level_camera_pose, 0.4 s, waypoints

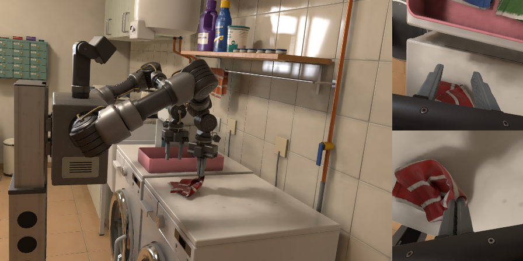R 55 441 1472, 0 100 1, 89 0 -46, 2. L -64 429 1644, 0 100 0, 93 0 37, 47. Base. Camera 1375, 2 18 98, 100 -8 0
R514610618500600501589500454002 L484607661500600500593500537047 B500500500

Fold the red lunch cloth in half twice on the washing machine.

R518612615499600504597502475000 L487609658500600500590500543047
